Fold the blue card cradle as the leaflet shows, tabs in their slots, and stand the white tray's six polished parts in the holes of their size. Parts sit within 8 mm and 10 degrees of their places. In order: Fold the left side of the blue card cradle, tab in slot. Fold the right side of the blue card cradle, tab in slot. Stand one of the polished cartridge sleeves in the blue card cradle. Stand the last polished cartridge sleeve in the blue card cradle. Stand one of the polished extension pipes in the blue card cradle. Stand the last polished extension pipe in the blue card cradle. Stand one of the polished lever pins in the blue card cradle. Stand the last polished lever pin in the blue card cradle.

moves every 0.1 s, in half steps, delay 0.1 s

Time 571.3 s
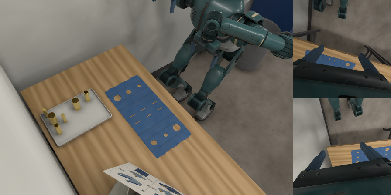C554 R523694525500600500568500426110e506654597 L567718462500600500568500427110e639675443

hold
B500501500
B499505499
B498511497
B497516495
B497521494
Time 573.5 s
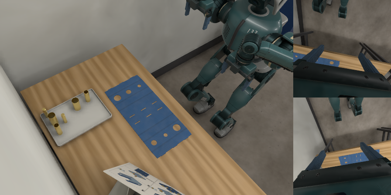C554 R561694498500600500560500420110e552654571 L599718430500600500561500421110e668675404

hold
hold
R497504496499506494460 L495504505507490503460
R496510490497512484460 L487508508515476508460
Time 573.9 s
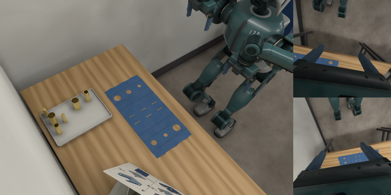C554 R562694497501600500560500420109e552655571 L600718430500600501561501421110e669676403

R493518481496520474460 L476514512527458514460
R492524475494526464460 L468518517537444516460
R489528469495534456460 L463520522545434517460e528532485
R486530464495542448460 L459520523551428514460e532532486
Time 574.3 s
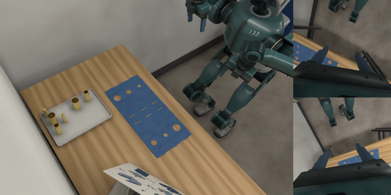C554 R560698493522597495544486411073e546660570 L594722433486597520583522448075e673681400

R483532460497544444460 L459520521556426509460e530536487
R483530458497546444460 L459518519560428506466e530540487
R481530459499546445460 L459516519563430504500e531540489
R481528459501544445460 L460512517565432501500
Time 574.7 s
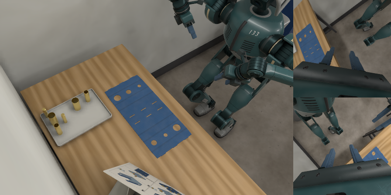C554 R557705484555581481504474403037e537670569 L585726438463582544592537511039e679689398

R479528457501544443467 L462512515566436497500
R476526455503546443500e473550507 L464510512570438496500
R472526456505546444500e479544506 L465510510572442494500
R470524456505544444500 L467508508574444492500
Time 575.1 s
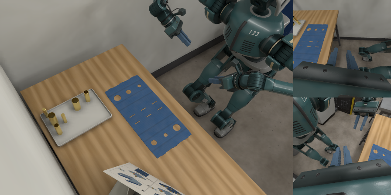C554 R552710475574554460462484409001e531681570 L577728441439556556574514566028e684697396

R468526455505544444500 L466508504575446489500
R466526455507544444500 L470508501575448489500
R466526455509544444500 L473510498577450487500
R464526455509544444500e489540506 L475510496577450485500
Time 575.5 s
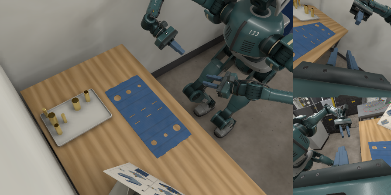C554 R545716465574525438434512426000e527692571 L570730441421531552542466584028e686704395

R460528456511544443500 L476510492576452483500
R459528458513542443500 L480512489578456481500
R457530459515542443500 L484514489582460480500
R457530459517542444500 L486514490582462480500
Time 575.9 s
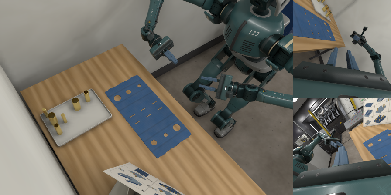C554 R537722456557504418427548452000e525701571 L565733440408516536508419558028e685712394

R457532459519540444500 L490514488584466482500
R455534459519538444500e496526490 L492514487584470484500
R455536461521538444500 L493516483587472487500
R455536463523538443500 L495514485588472491500
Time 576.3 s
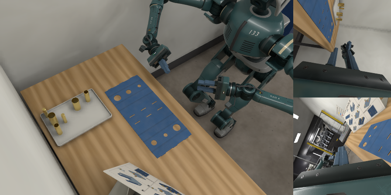C554 R527729446531499405445581481000e524707569 L563736437403511520488401498028e685724395

R456536465525536441500 L499514482588472495500
R458540467525534441500 L503514481589474499500
R458540468527534443500 L505516479590474503500
R461540470529534442500 L507516479590476505500
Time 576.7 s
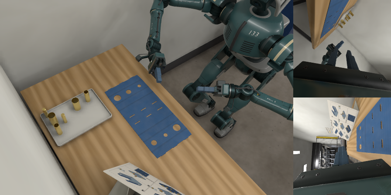C554 R518738439507509401484598508000e523712565 L563739433400505505493424436028e686738398

R461538472527532443500 L508518476589476509500e511564531
R463540476527532443500 L512518476589476513500e512566536
R464540480529534444500e502504461 L514518475590476515500e513572542
R468542481529534444500e503506459 L516520475588476518500e513576551
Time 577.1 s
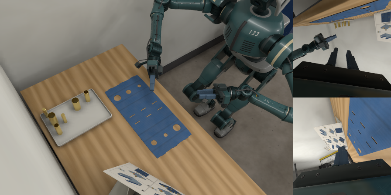C554 R510746433492531405530591527000e523712557 L565743428401499488512480403028e689753406

R471540483529536444500 L518520475587476522500e514578560
R473536484527536445500 L522520474586476526500e514578569
R478538488527536445500 L524522474584476530500e513578579
R482538491527536443500 L526522473585476532500
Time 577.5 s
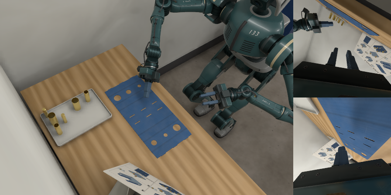C554 R504755430487555418571563531000e525712547 L570747422405496469526545415028e692769420

R487536494525534443500 L528522473585476534500
R491534497523532445500 L528522473581476537500e502566607
R496530499520528450500 L528524475575476536500e498554606
R500522498515522457500 L527522477565478536500e495544600
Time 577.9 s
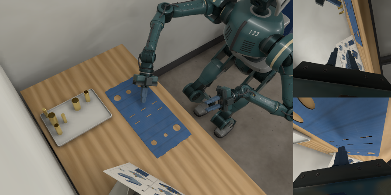C554 R502763428496574432596522519000e528714536 L576752417414497450519591462028e692783442

R500518500511516470500 L522516484549484528500e493530578
R500512500509512480500 L514510489532490519500
R500506500504506489500 L507504495516494510500
hold
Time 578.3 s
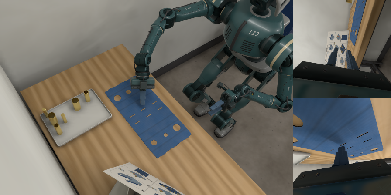C554 R502766428505579439600500509000e530716531 L580755414420500440503600495028e691787454

hold
R498498500500500502500
R498500500
R502504500
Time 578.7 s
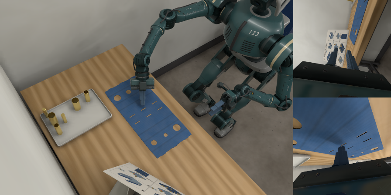C554 R502766428505579439600500508000e530716531 L580755414420500440503600495028e691787454

R504510497
R504512497
R504512497
R502510498
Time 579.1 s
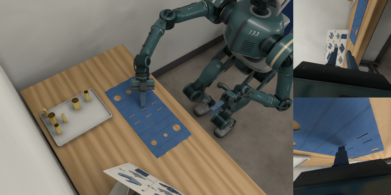C554 R503768428505579439600500509000e530717530 L580755414420500440503600495028e691787454

R500510498
R500510498
R500512500
R500514500
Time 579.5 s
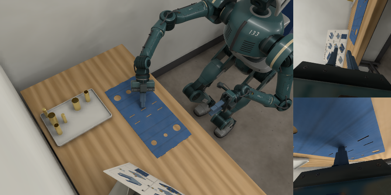C554 R503770428505579438600500508000e530718530 L580755414420500440503600495028e691787454

R500500500
hold
hold
hold
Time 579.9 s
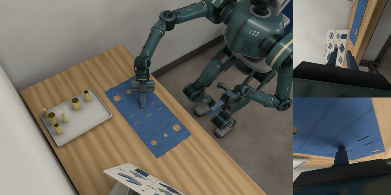C554 R503770428505579439600500508000e530718530 L580755414420500440503600495028e691787454

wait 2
R502506500
R502512500
R502516500
R502520502
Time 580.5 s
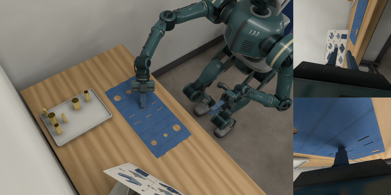C554 R503770428505578438600501508000e530719530 L580754414420500440503600495028e691787454

R509522505
R518522511
R532522523504496497500
R544524533
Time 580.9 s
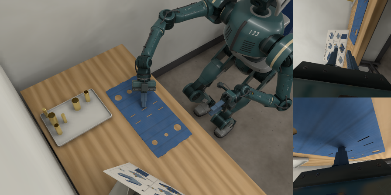C554 R505770429505577437600501509000e528718534 L580755414420500440503600495028e691787454

R553524540506496497500
R560524545506494497500e486486549 Le498500500
R563526546506494497500e488484547
R563526546506494497500
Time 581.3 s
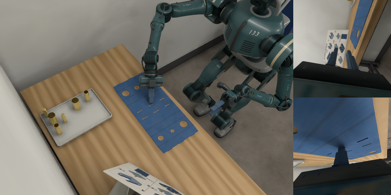C554 R515769437506577436599502511000e525714545 L580755414420500440503600495028e691787454

R558526541508494497500
R549526536
R537526526510496496500
R526526520
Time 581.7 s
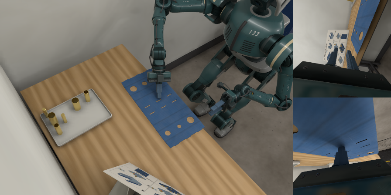C554 R524769443506577436599503513000e524712552 L580755414420500440503600495028e691787454

R516526513
R512526510507498495500
hold
R507526507
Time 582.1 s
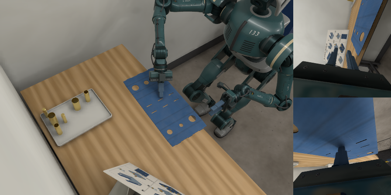C554 R525769444507577437599502514000e524712553 L580755414420500440503600495028e691787455

hold
L500504498
R509526507 L500516498500502500500
R510526509 L499534496500504500500
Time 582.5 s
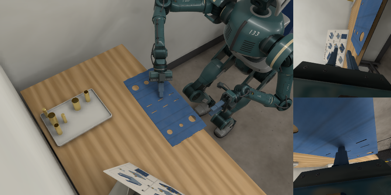C554 R525769444508577437599501514000e524712553 L580756414420499440503600495028e692787455

R514526512 L499556494502506500500
R514526514 L499568492502508500500e526496520
R514526514 L487558486500506500500e507500507
R514526512 L476538480500504500500
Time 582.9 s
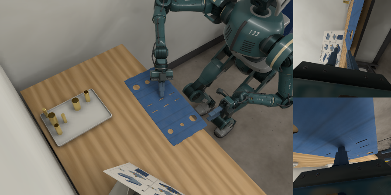C554 R526769445508577437599501514000e524712554 L579768412417500444503600496028e695787458

R514526512 L468516477
R512526510 L470506481
R510526509 L482502489
hold
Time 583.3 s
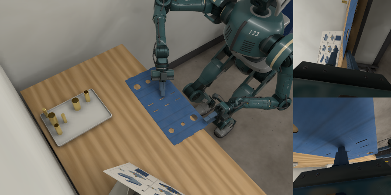C554 R527769446508577437599502514000e524712555 L574770408417500445502600496028e690788455

hold
hold
L498500498500500500472
hold
L500500500
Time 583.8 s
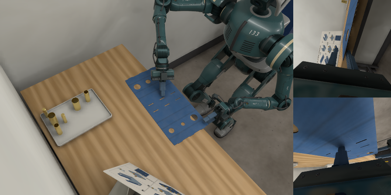C554 R527769446508577437599502514000e524712555 L574770408417500445503600496018e690788455

hold
hold
hold
hold
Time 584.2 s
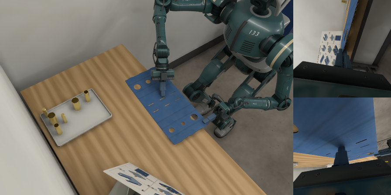C554 R527769446508577437599501514000e524712555 L574770408417500445503600496001e690788455

hold
L498498498498500498500
L498496498495500497500
L498492500491500495500
L498486500484500490500
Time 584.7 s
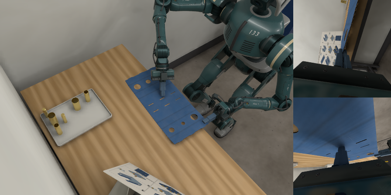C554 R527769446508577437599501514000e524712555 L574769408417500445505600492001e690787453

L496476503475500482500
L495466505463500476500e500480439
L491460510455500471500e495476432
L490458512452500469500e487476433
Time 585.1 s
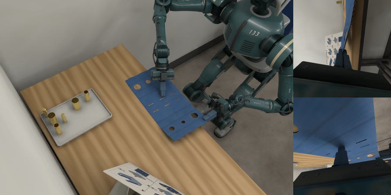C554 R528769446508577437599501514000e524712555 L573762409417500445522592468001e690784442

L487458516454500469500e480478439
L485462519454500469500e475478445
L483466521452502469500e472480452
R507526507 L482468523452502469500e466482457
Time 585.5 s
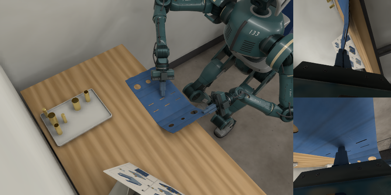C554 R528769446508577437599501514000e524712555 L570754413417500445540568439001e685779430

L480470526454500469500e461484462
L478472528454500469500
L479476530454500469500
L477480530454500469500
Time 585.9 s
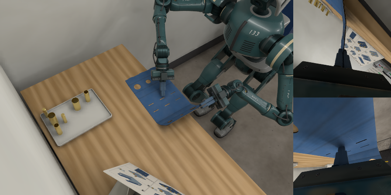C554 R528769446508577437599501514000e524712555 L567747419417500444552533422001e676776424

L477484530452502468500
L477490530452502468500e454484479
L477494530454500469500e452484482
L477496530454500469500
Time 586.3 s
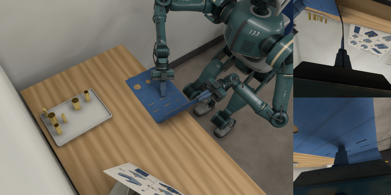C554 R528769446508577437599501514000e524712555 L562744426417500445555492417001e667773420

L477498530452500468500
L478500528452500468500
L480504526454500469500
L480506526454500469500e462482492
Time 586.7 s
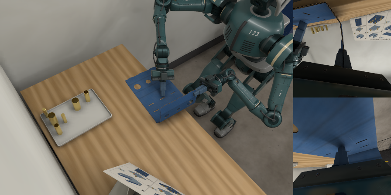C554 R528769446508577437599501514000e524712555 L558744432417500445549452427001e658771418

L480508526452500468500e462480490
L480508526452500468500
L482510523454500467500
L483512521454500469500
